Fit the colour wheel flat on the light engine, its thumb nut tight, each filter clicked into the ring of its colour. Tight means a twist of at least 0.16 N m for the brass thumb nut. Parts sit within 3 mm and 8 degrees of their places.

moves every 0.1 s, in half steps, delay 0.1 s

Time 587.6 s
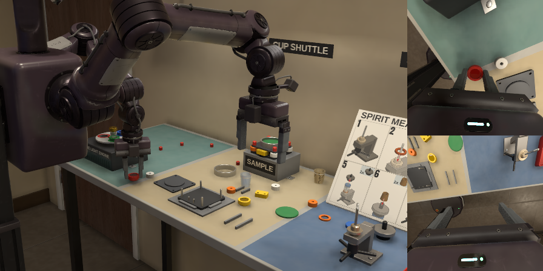C518 R536593503500600500567500426110e474513461 L445649605499600500596500526036e399543649

L497444500
L497458500
L498476499
L497490500
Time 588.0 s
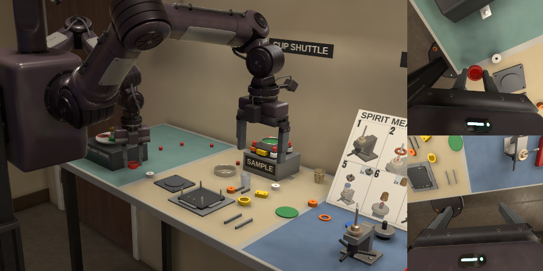C518 R536593503500600500567500426110e474513461 L445640605499600500596501526036e396538649

hold
hold
hold
L496484502500494500500
L491468508500486500500e482482501
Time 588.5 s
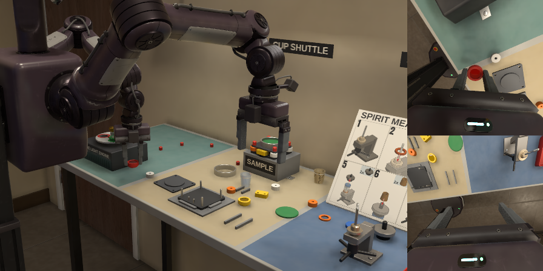C518 R536593503500600500567500426110e474513461 L445639605499600500596501527036e395537649

L478454526498476499500e456476509
L464448548500468500500
L453450567500462500500
L444458578500458500500e404490521
